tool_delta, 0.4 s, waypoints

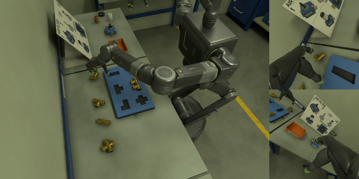R 23 612 1173, 0 100 0, -96 0 -28, 96, tips 15 -12 123, 21 106 124, 4 106 125, -13 107 122, -28 104 102. L -215 754 704, 0 100 -2, 93 -1 -36, 96, tips 15 13 123, 24 -105 124, 7 -106 126, -10 -41 65, -21 -40 59. Camera 835, 0 80 60, 100 1 0

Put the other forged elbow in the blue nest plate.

R500500499 L493452524501501479499t501500500i500500500m500500500r500500500l500501501
